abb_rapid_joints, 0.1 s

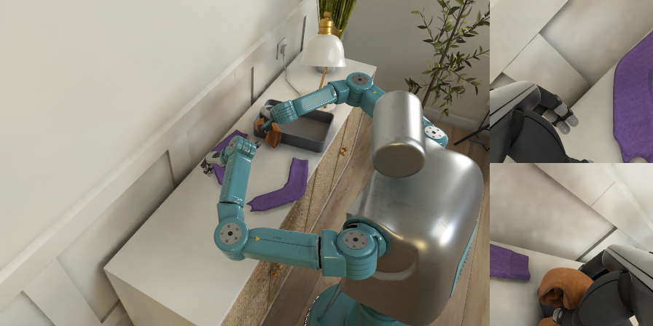R joints 109 24 -96 91 -131 96 -79, 647 -161 104, 14 -10 -98, 81 -57 17, 10, tips 15 34 124, 21 58 125, 4 60 125. L joints 91 29 -70 94 45 -88 63, 638 131 89, 2 0 -100, -100 -9 -2, 47, tips 15 -16 124, 21 -78 125, 4 -78 125. Torso joints 193. Base. Camera 21 774 1063, 43 -55 -72, -79 -61 0
T_ROB_R: MoveAbsJ [109.1,24.3,-95.8,91.2,-131.1,96.0,-79.5], vmax, fine, tool0;
T_ROB_R: g_MoveTo 9.6;
T_ROB_R: Set_thumb [15.2,34.5,124.4];
T_ROB_R: Set_index [20.9,58.3,125.3];
T_ROB_R: Set_middle [3.8,60.0,124.7];
T_ROB_L: MoveAbsJ [90.8,28.5,-69.7,93.7,45.0,-88.2,63.1], vmax, fine, tool0;
T_ROB_L: g_MoveTo 46.7;
T_ROB_L: Set_thumb [15.1,-16.1,124.3];
T_ROB_L: Set_index [21.2,-77.7,125.4];
T_ROB_L: Set_middle [4.3,-78.0,125.4];
Set_torso [193.4];
Set_base [0.0,0.0,0.0];

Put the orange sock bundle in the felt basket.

T_ROB_R: MoveAbsJ [109.2,24.2,-95.8,91.2,-131.1,96.1,-79.4], vmax, fine, tool0;
T_ROB_R: g_MoveTo 8.9;
T_ROB_R: Set_thumb [15.4,35.4,124.2];
T_ROB_R: Set_index [20.9,57.5,125.2];
T_ROB_R: Set_middle [4.3,59.3,124.5];
T_ROB_L: MoveAbsJ [90.8,28.6,-69.6,93.8,45.0,-88.1,63.1], vmax, fine, tool0;
T_ROB_L: g_MoveTo 46.9;
T_ROB_L: Set_thumb [15.2,-15.8,124.3];
T_ROB_L: Set_index [21.2,-77.8,125.4];
T_ROB_L: Set_middle [4.3,-77.7,125.3];
Set_base [0.7,-2.2,-0.2];
